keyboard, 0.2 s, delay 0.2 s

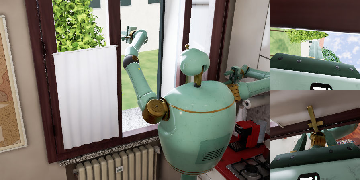R 571 803 1809, -79 0 -62, 0 100 0, 55. L -78 577 2053, -58 10 81, 8 -98 18, 0. Camera 2423, 0 44 90, 100 0 0

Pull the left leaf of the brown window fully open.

L> a7 f7 s12 k1 q5 l2
